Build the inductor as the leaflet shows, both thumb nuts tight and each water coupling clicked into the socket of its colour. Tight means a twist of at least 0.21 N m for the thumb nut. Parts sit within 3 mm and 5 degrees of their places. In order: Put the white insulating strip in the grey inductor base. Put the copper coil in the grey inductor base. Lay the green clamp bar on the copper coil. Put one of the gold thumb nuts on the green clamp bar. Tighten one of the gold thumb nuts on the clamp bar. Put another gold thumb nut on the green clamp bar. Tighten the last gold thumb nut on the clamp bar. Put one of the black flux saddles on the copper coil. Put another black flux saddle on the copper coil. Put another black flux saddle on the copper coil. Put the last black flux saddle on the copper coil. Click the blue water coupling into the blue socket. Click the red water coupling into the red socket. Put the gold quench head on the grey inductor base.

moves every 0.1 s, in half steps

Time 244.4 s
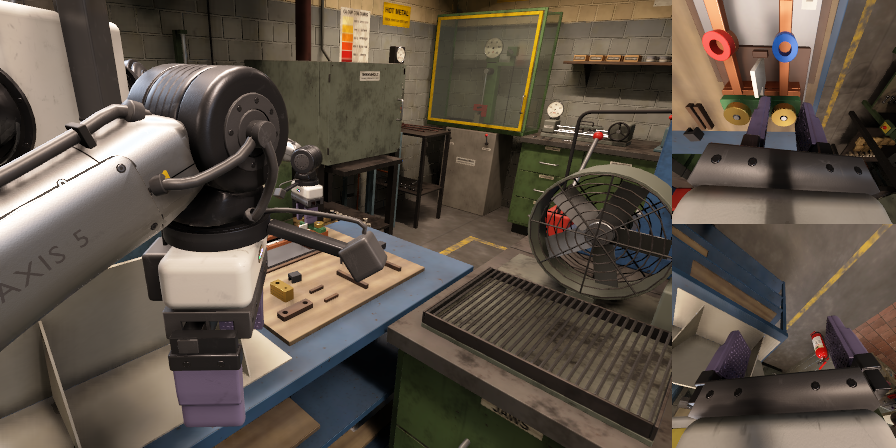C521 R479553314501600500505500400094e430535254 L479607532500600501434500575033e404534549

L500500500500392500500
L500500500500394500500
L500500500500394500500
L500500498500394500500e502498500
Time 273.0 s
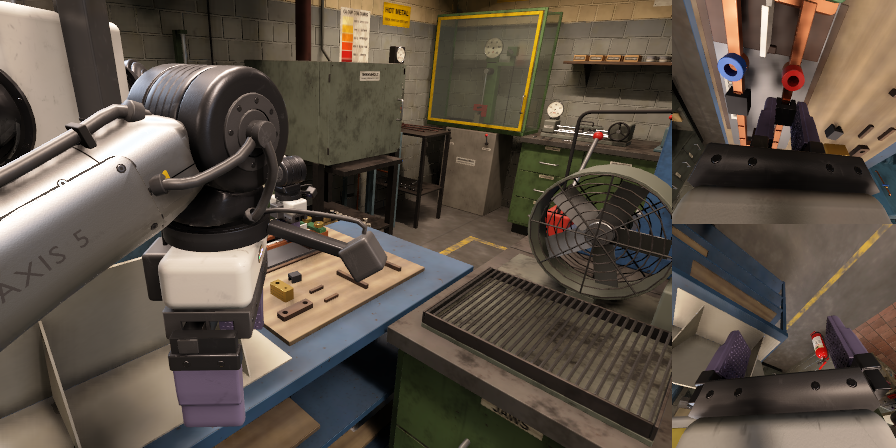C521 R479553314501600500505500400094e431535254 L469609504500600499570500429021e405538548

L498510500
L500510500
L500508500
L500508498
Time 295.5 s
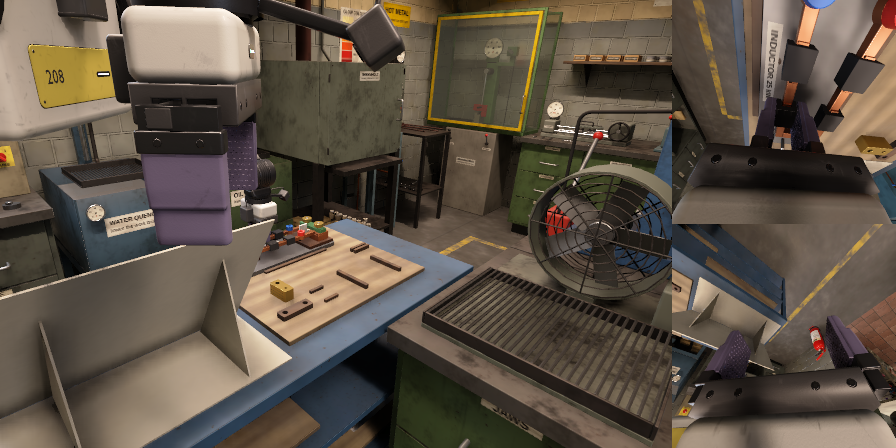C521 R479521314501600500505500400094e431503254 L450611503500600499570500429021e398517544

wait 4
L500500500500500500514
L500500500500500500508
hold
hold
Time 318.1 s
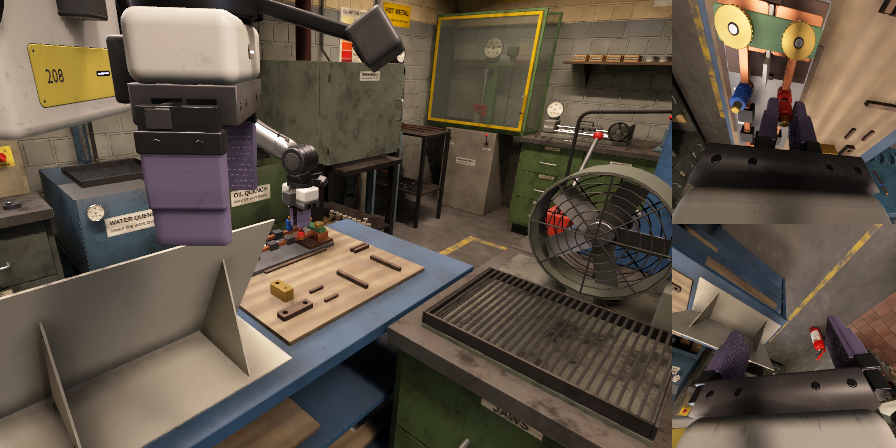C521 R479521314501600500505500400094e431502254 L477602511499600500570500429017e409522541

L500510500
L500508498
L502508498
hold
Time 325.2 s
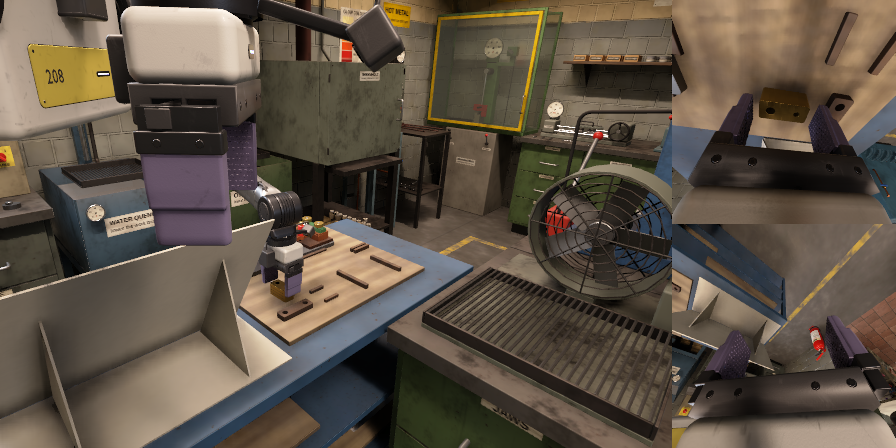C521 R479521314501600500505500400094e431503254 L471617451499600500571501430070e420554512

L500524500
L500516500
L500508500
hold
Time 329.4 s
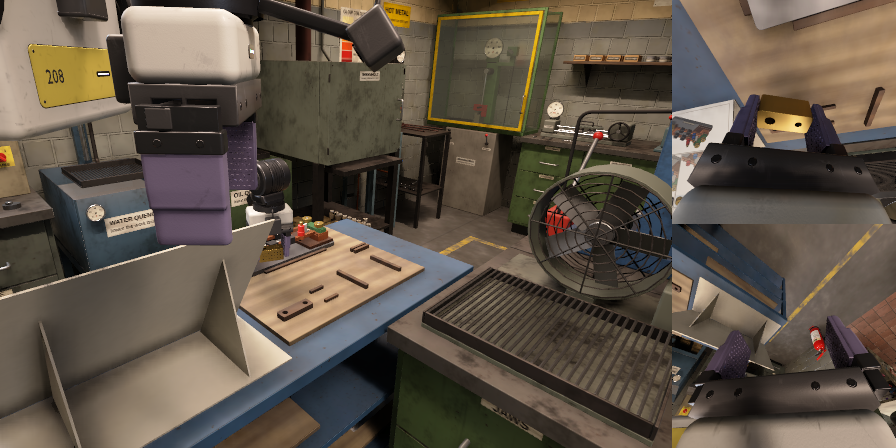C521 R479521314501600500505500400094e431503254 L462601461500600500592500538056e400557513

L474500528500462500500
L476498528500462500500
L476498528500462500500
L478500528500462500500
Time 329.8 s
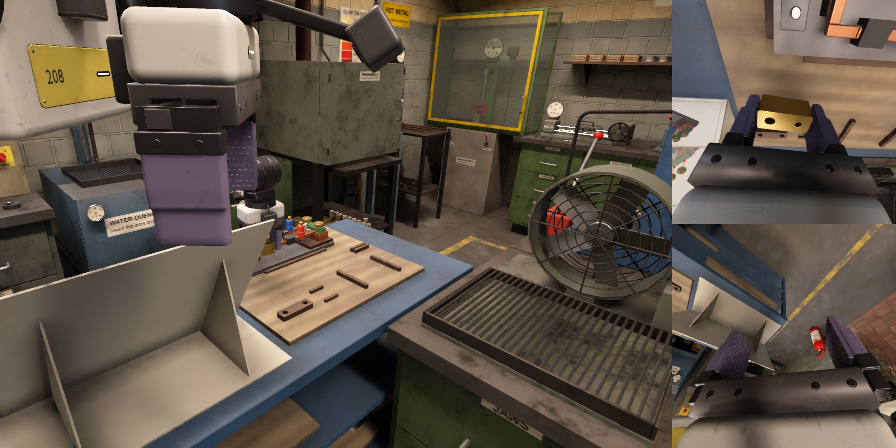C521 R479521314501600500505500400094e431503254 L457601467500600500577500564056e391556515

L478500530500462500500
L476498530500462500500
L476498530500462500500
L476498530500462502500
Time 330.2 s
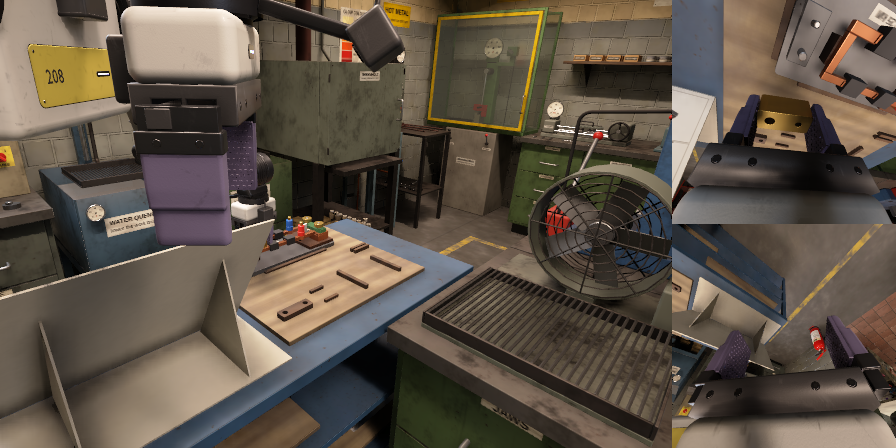C521 R479521314501600500505500400094e431503254 L452601473500600500555500583056e382554516

L478496528500462500500
L480496526502462500500
L478498524502462500500e460500486
L480500522500462500500
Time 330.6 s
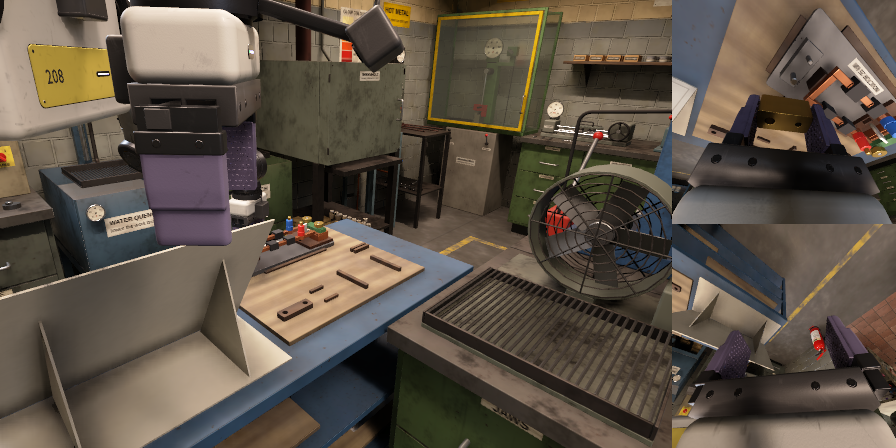C521 R479521314501600500505500400094e431503254 L447600479500600500529500596056e374553514

L482500520500462500500
L484498518500462500500
L486498516500462500500
L486500514500462500500
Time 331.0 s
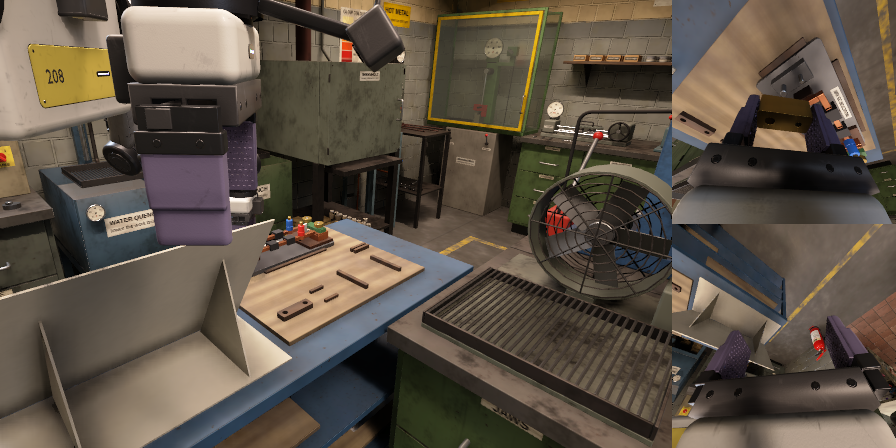C521 R479521314501600500505500400094e431503254 L443600483500600500500500600056e367553510

L490500512500462500500
L492498510502462500500
L494498508502462500500
L496500504500464500500
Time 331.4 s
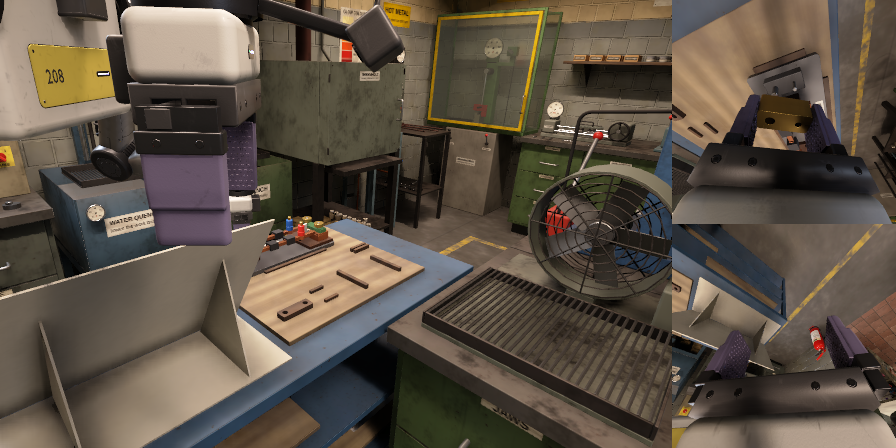C521 R479521314501600500505500400094e431503254 L441600485500600501471500596056e362556504

L498500502500464500500
L500498502500462500500
L502498500500462500500
L502500500500464500500
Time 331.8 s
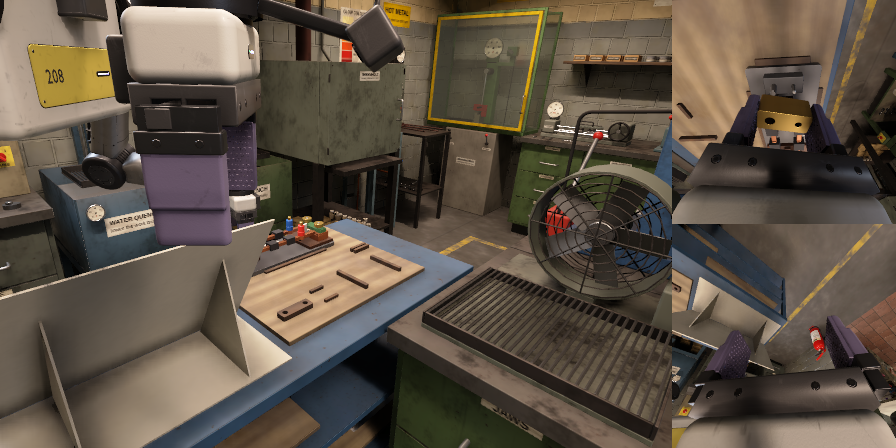C521 R479521314501600500505500400094e431503254 L441601485500600500445500584056e361559497

L500502500500468500500
L500504500500476500500
L500508500500484500500
L500510500
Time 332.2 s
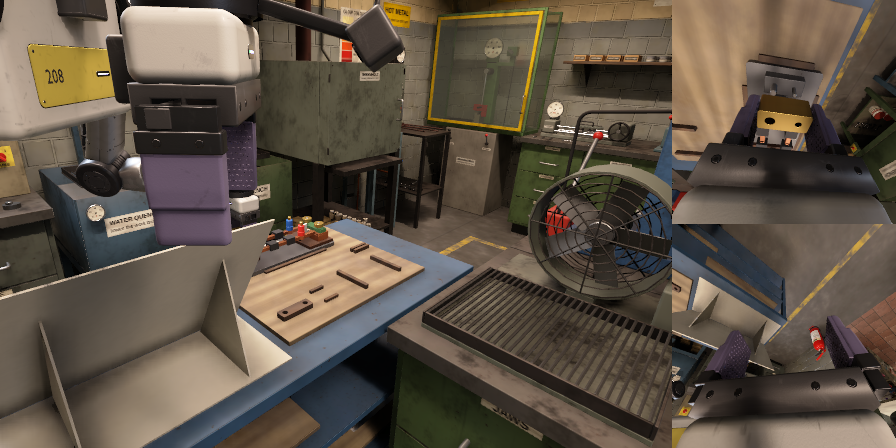C521 R479521314501600500505500400094e431503254 L441602485500600500431500572056e360562491

L500510500
L500510500
L500510500
L498506500
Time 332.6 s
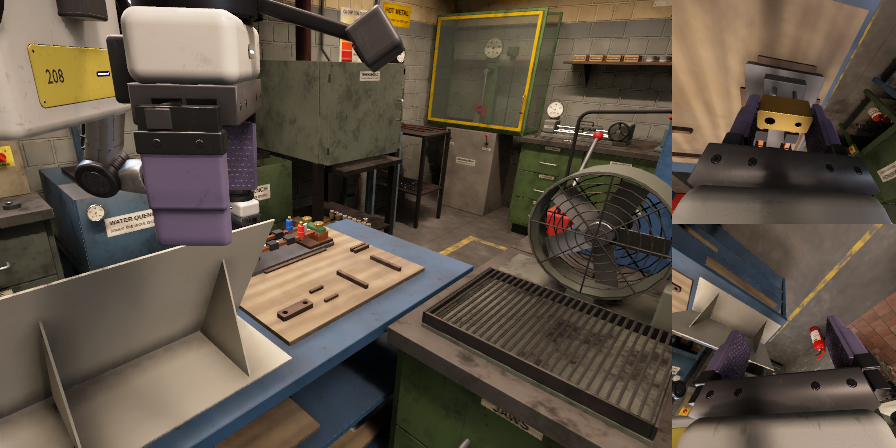C521 R479521314501600500505500400094e431503254 L441604485500600500430500571056e360562490

L500504500
hold
hold
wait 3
L500500500
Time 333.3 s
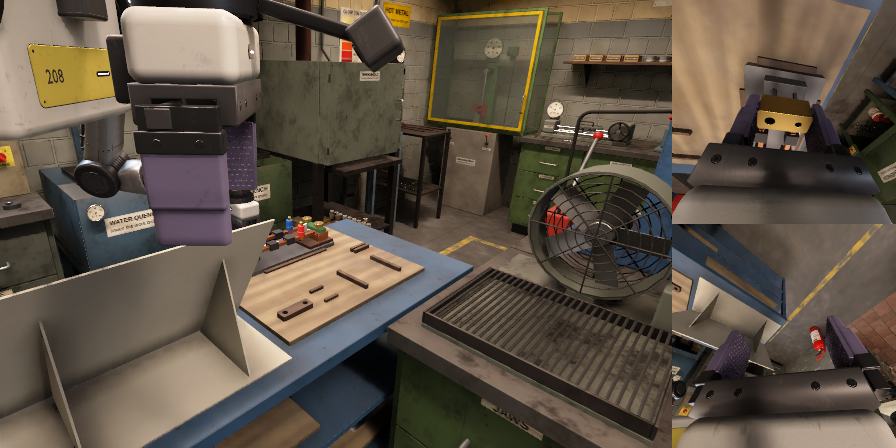C521 R479521314501600500505500400094e431503254 L441605485500600500430500572056e360562490

L500502500
L498504500
L498506500
L500508502
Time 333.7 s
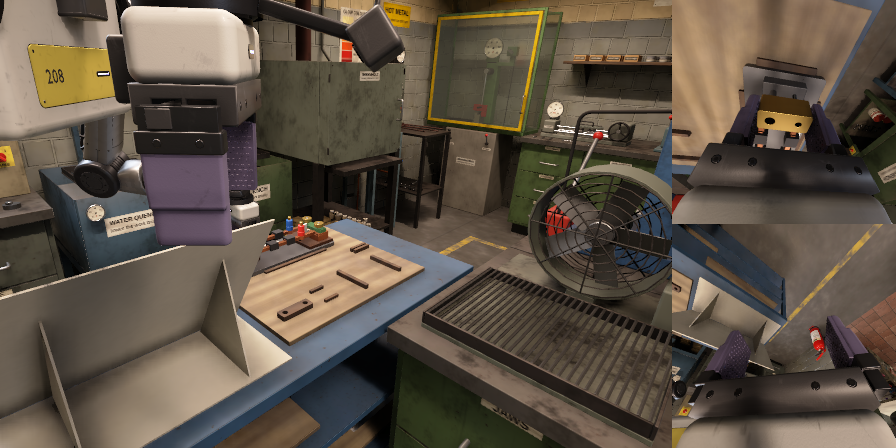C521 R479521314501600500505500400094e431503254 L441606485500600500430500572056e360562490

L500508502
L500508500
L500506498
L500506500
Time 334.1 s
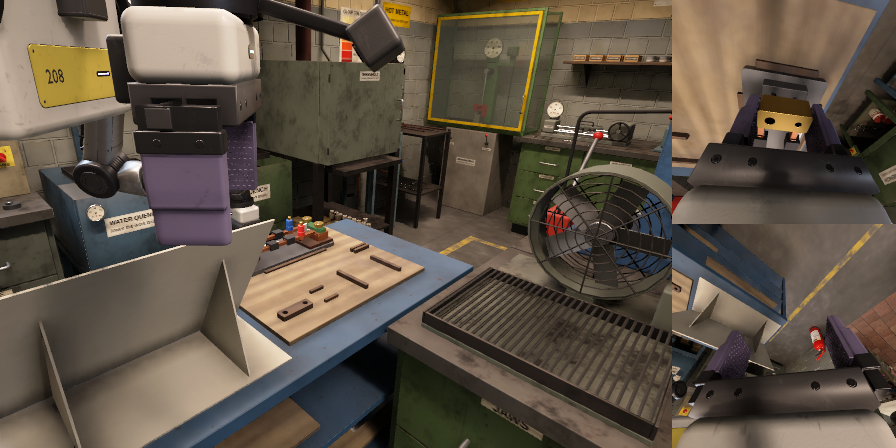C521 R479521314501600500505500400094e431503254 L441608485500600500430500572056e360562489

L500504500
L500502500
hold
hold
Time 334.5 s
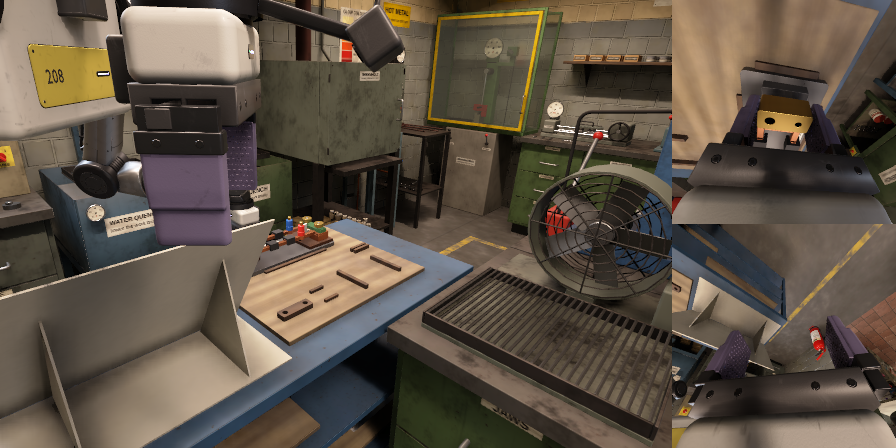C521 R479521314501600500505500400094e431503254 L441609485500600500430500572056e360562489

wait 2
L500500502
L500502502
L500506502
L500508500
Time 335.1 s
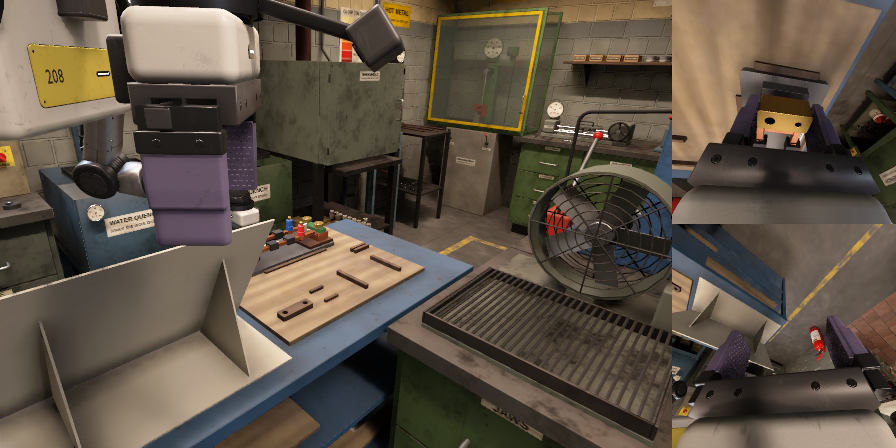C521 R479521314501600500505500400094e431503254 L441610485500600500430500572056e360562489

L500510500
L500510500
L500508500
L502506500
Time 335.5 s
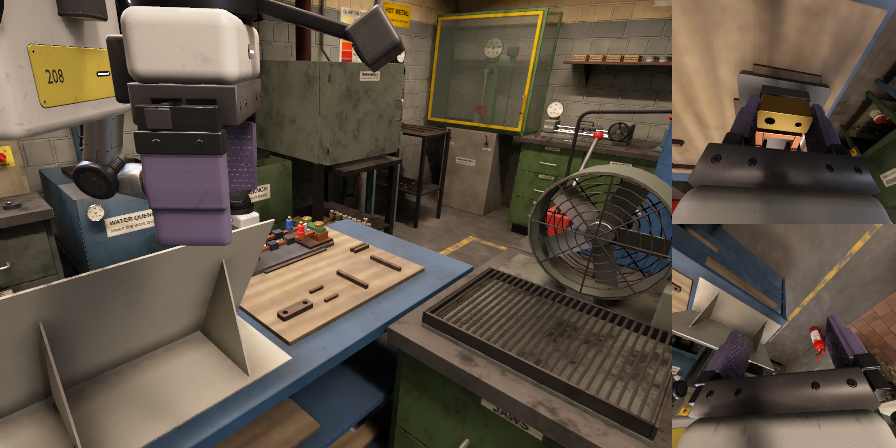C521 R479521314501600500505500400094e431503254 L441612485500600500430500572056e360562489

L502504500
L500502500
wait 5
L500504500500498500516
hold
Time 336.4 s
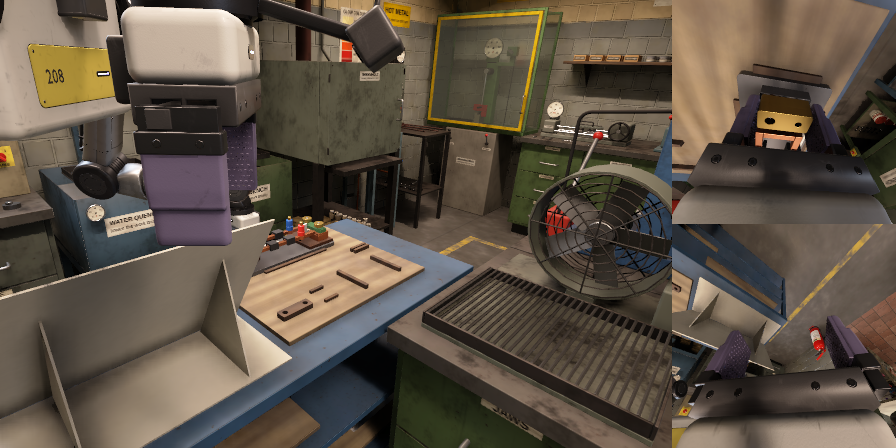C521 R479521314501600500505500400094e431503254 L441612485500600500430500571056e360562488

hold
hold
hold
hold
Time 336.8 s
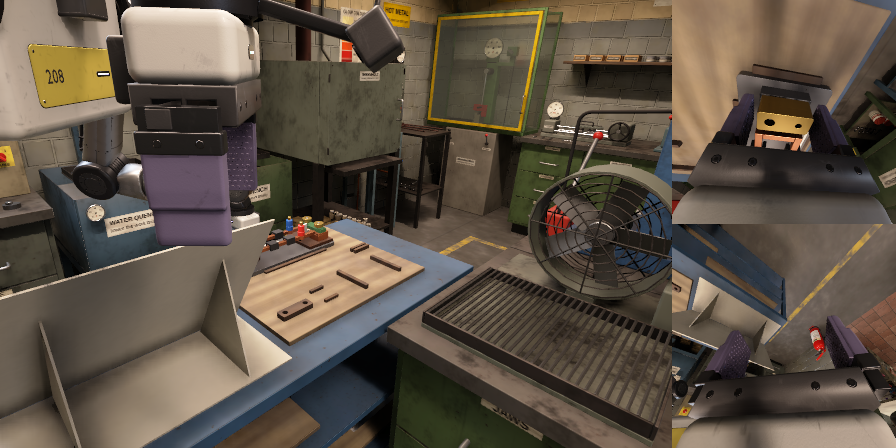C521 R479521314501600500505500400094e431503254 L441613485500600500430500571072e360562488

hold
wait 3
L500494502500500500508
L500488502
L502478500
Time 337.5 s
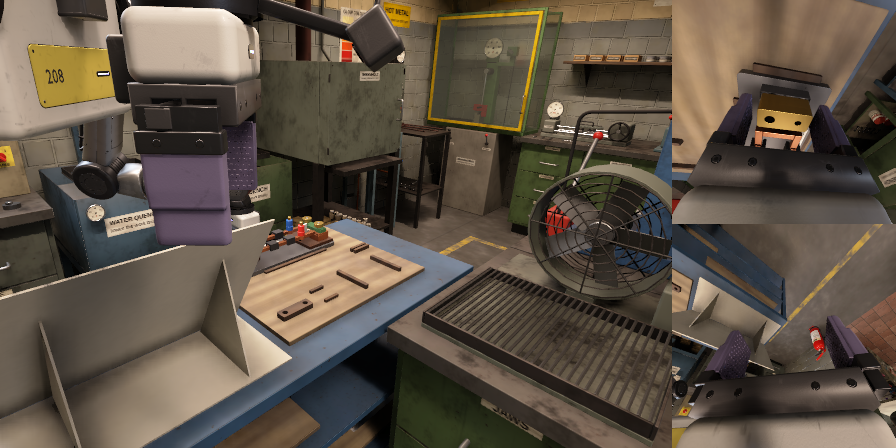C521 R479521314501600500505500400094e431503254 L441612485500600500430500571072e360562489

L502470500
L500460500
L498450502
L498448502
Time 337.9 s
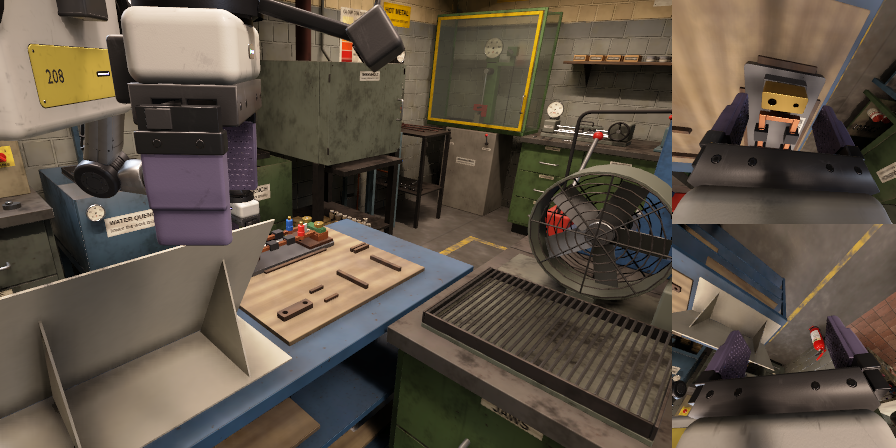C521 R479521314501600500505500400094e431503254 L441603485500600500430500571080e360562490

L500448500
L502448498
L502450500
L502458500e512492526
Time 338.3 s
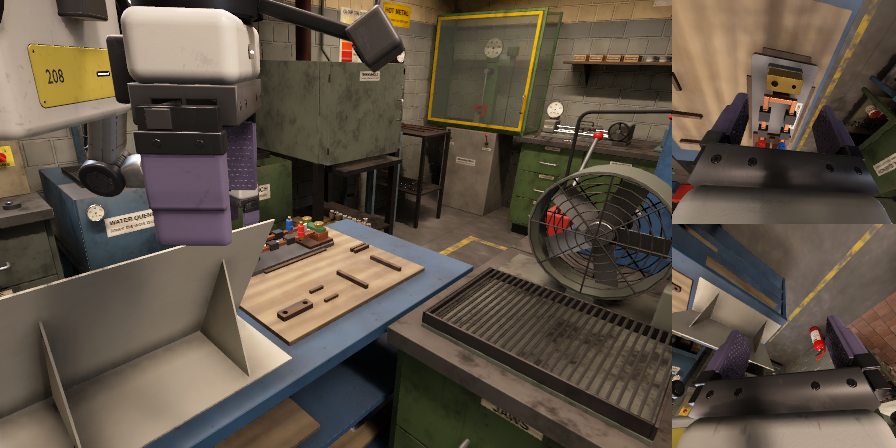C521 R479521314501600500505500400094e431503254 L441592485500600500430500571080e362562492

L500466500e512484542
L500476502e508484538
L500484502e506488528
L500492500
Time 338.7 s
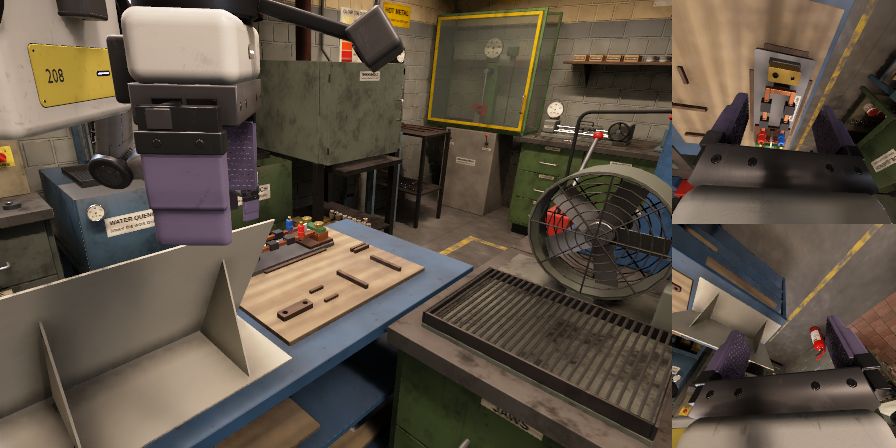C521 R479521314501600500505500400094e431502254 L441586485500600500429500571080e363558500

hold
hold
hold
hold
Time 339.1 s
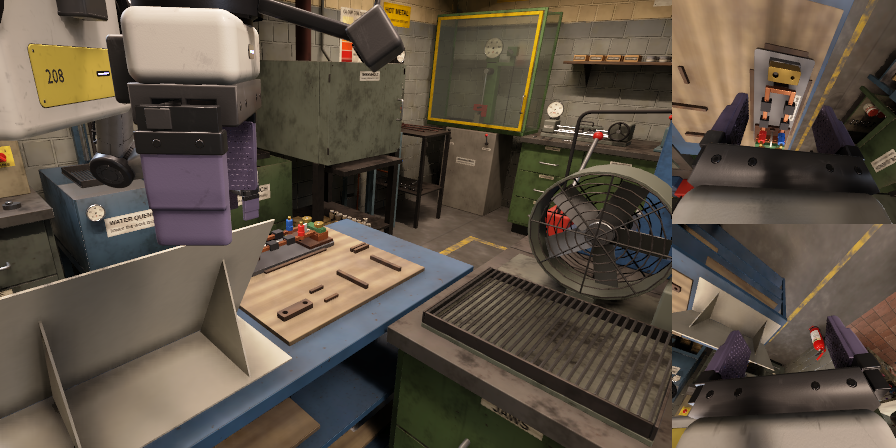C521 R479521314501600500505500400094e431503254 L441586485500600500430500571080e363558500

hold
hold
hold
hold
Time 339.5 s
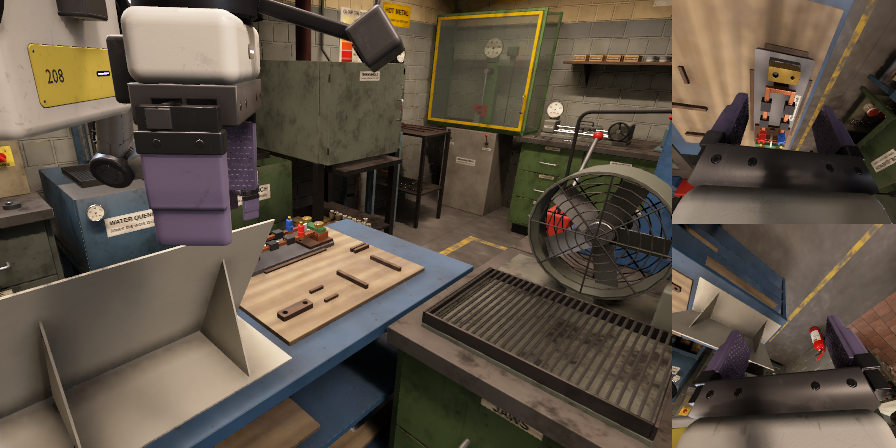C521 R479521314501600500505500400094e431503254 L441586485500600500430500571080e363558500

done
